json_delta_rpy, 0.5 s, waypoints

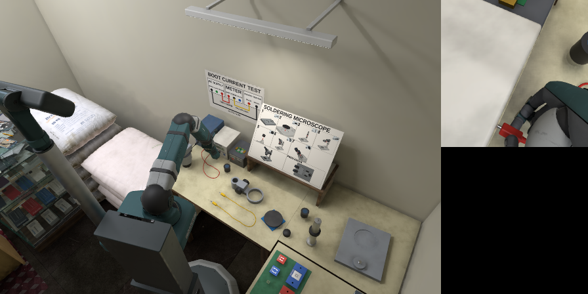R 692 44 854, 56 49 -67, -31 -63 -71, 2, tips 17 34 107, 19 56 109, 7 46 62. Base. Camera -416 -466 2156, 64 26 -72, 28 -95 -9

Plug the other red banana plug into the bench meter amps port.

{"arm": {"position": {"x": 8.6, "y": -0.6, "z": 1.0}, "rotation": {"roll": 0.4, "pitch": -0.8, "yaw": -0.4}, "grip": 0.00, "thumb": {"thumb_x": 4.2, "thumb_y": 20.0, "thumb_z": -12.0}, "index": {"index_x": 4.3, "index_y": -20.9, "index_z": -16.0}, "middle": {"middle_x": 0.0, "middle_y": 0.0, "middle_z": -0.1}}}
